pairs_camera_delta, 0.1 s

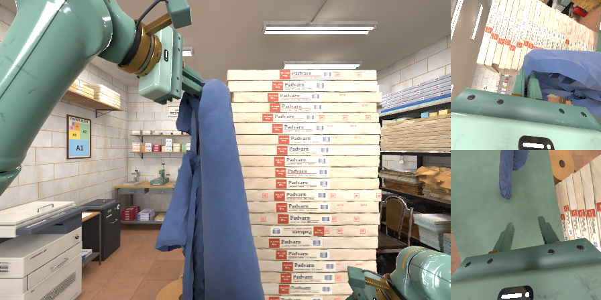R 252 376 378, -42 82 39, 0 -42 91, 50. L -47 -125 374, 57 13 81, 1 99 -16, 7. Base. Head 0 0. Camera 1546, 0 -100 0

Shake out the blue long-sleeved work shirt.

R: position x=+0 y=+0 z=-1 rotation rx=+0.1 ry=+0.0 rz=+0.0 | L: position x=+0 y=-14 z=-1 rotation rx=+0.5 ry=+0.0 rz=+0.5 grip=-2 | base forward=+0 left=+0 turn_left=+0.0
